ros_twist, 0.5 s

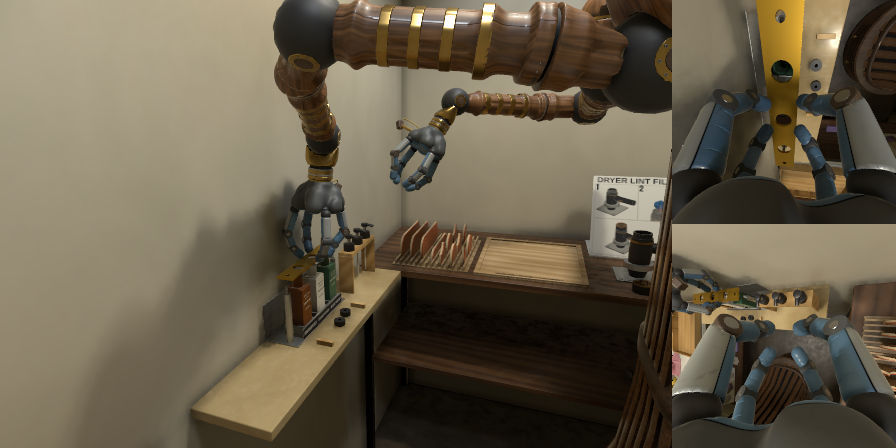R 588 -373 301, 46 42 -79, -58 -53 -62, 42, tips 0 -31 178, 31 0 179, 0 31 179, -31 0 179. L 706 -5 183, 11 5 -99, -70 -71 -11, 53, tips 0 37 178, 36 -3 177, 2 -36 178, -35 1 176. Base. Camera 201 961 552, 40 -88 -27, -91 -41 -4

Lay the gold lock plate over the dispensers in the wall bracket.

right_twist: {linear: {x: 0.000, y: 0.000, z: 0.000}, angular: {x: 0.00, y: 0.00, z: 0.00}}
right_gripper: {position: 0.043}
right_thumb: {thumb_x: 0.000, thumb_y: 0.000, thumb_z: 0.000}
right_index: {index_x: 0.000, index_y: 0.000, index_z: 0.000}
right_middle: {middle_x: 0.000, middle_y: 0.000, middle_z: 0.000}
right_ring: {ring_x: 0.000, ring_y: 0.000, ring_z: 0.000}
left_twist: {linear: {x: 0.006, y: -0.001, z: -0.024}, angular: {x: 0.03, y: -0.03, z: -0.02}}
left_gripper: {position: 0.038}
left_thumb: {thumb_x: 0.000, thumb_y: 0.000, thumb_z: -0.002}
left_index: {index_x: 0.000, index_y: 0.000, index_z: 0.000}
left_middle: {middle_x: -0.001, middle_y: 0.002, middle_z: -0.002}
left_ring: {ring_x: 0.000, ring_y: -0.002, ring_z: 0.000}
cmd_vel: {linear: {x: 0.000, y: 0.000}, angular: {z: 0.000}}
